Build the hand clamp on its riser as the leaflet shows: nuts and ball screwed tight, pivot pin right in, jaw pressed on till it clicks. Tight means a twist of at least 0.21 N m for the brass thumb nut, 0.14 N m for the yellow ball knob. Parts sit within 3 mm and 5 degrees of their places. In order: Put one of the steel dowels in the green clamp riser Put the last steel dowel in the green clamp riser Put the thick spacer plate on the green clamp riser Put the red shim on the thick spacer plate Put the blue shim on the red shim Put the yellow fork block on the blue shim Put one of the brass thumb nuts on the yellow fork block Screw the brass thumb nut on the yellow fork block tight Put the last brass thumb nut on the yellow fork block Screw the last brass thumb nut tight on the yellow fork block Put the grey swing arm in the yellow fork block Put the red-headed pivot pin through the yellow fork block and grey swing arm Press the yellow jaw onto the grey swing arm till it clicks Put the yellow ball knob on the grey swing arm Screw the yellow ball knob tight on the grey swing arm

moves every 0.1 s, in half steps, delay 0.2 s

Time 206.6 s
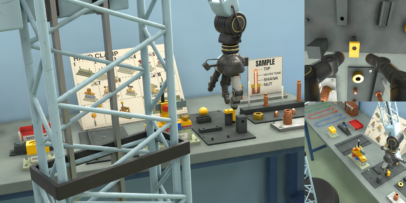C516 R561627661497600505479495598040t500467676i530625657m500530678r470624657e521455623

R499522498
hold
hold
Rt500502500m500498500
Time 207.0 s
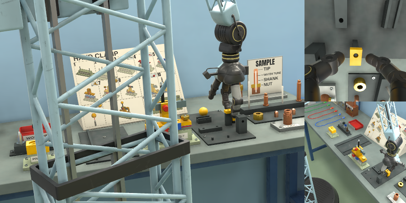C516 R561631660498600505479495598040t500467676i530625657m500530678r470624657e522460623

Rt500505500m500495500
Rm500495500
Rt500505500m500495500
Rt500505500m500495500
Rt500505500m500495500
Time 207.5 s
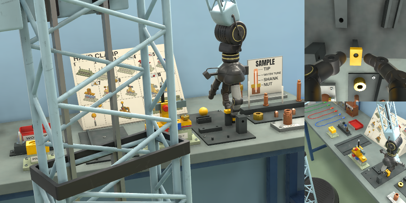C516 R561631660498600505479495598030t500472676i530625657m500525678r470624657e522460623

Rt500505500m500495500
Rt500505500m500495500
Rt500505500m500499500
Rt500501500m500498499
